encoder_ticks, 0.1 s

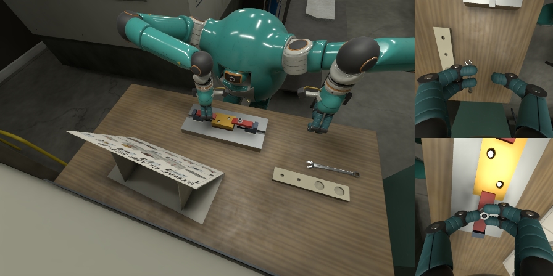R joints 141 46 -89 111 115 -79 62, 395 4 76, 0 0 -100, 88 47 0, 4, tips 0 -14 130, 12 8 130, -12 8 131. L joints 112 115 -55 124 -59 105 -126, 338 369 161, 0 0 -100, -98 -20 0, 22, tips 0 20 130, 12 -18 130, -12 -19 130. Torso joints 379. Base. Camera 793 299 660, -42 -34 -84, -51 86 -9
3647,2575,1038,3306,3357,1145,2759,4,0,-14,130,12,8,130,-12,8,131,3322,3362,1422,3458,1382,3241,614,22,0,20,130,12,-18,130,-12,-19,130,379,0,0,2048

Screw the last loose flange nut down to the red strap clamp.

3679,2574,998,3305,3377,1176,3063,0,0,-8,127,12,5,129,-12,3,128,3322,3362,1423,3458,1383,3242,613,22,0,20,129,12,-18,130,-12,-19,130,378,0,0,2048
